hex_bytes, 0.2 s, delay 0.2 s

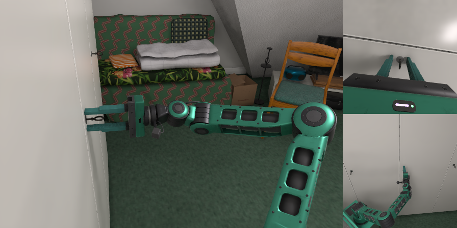R -234 481 740, -98 0 -19, 0 -100 0, 48. Camera 1643, 2 52 85, 100 -3 0

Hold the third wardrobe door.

7FB80277B800800800BFF
